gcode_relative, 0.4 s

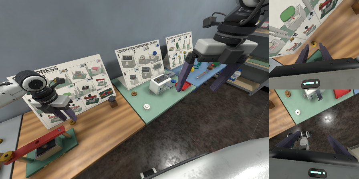R 321 -330 1047, 0 0 -100, -28 -96 0, 128. L 484 236 832, 0 0 -100, -33 -95 0, 46. Base. Camera 148 -25 1287, 68 -22 -70, -30 -95 0

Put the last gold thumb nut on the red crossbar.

T2 G91 G1 X-0.4 Y2.3 Z-15.4
